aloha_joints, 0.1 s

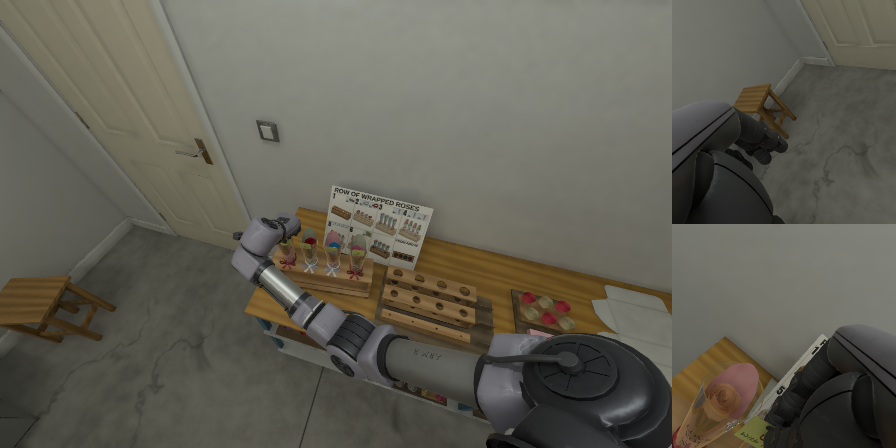R joints 36 -8 64 -44 -80 64, 643 -296 353, 4 -8 -100, 50 -86 9, 0, tips 14 39 125, 21 51 126, 5 52 126, -11 41 62, -27 39 55. L joints 0 22 116 18 -78 10, 476 359 333, 0 0 -100, -100 0 0, 96, tips 15 12 123, 26 -105 124, 5 -106 125, -16 -106 122, -40 -102 103. Torso joints 677. Base. Head -48 52. Camera 210 -56 1024, 41 -46 -79, -74 -67 0
[0.007, 0.384, 2.020, 0.312, -1.355, 0.167, 1.00, 0.015, 0.012, 0.123, 0.026, -0.105, 0.124, 0.005, -0.106, 0.125, -0.016, -0.106, 0.122, -0.040, -0.102, 0.103, 0.621, -0.146, 1.109, -0.773, -1.394, 1.110, 0.00, 0.014, 0.039, 0.125, 0.021, 0.051, 0.126, 0.005, 0.052, 0.126, -0.011, 0.041, 0.062, -0.027, 0.039, 0.055, 0.677, 0.000, 0.000, 0.000, -0.839, 0.908]

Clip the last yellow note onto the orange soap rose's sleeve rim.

[0.007, 0.384, 2.020, 0.313, -1.355, 0.167, 1.00, 0.015, 0.012, 0.123, 0.026, -0.105, 0.124, 0.005, -0.106, 0.125, -0.016, -0.106, 0.122, -0.040, -0.102, 0.103, 0.687, -0.142, 0.974, -0.776, -1.347, 1.165, 0.00, 0.015, 0.044, 0.123, 0.021, 0.047, 0.125, 0.005, 0.050, 0.125, -0.011, 0.041, 0.062, -0.027, 0.039, 0.055, 0.677, 0.000, 0.000, 0.000, -0.838, 0.908]
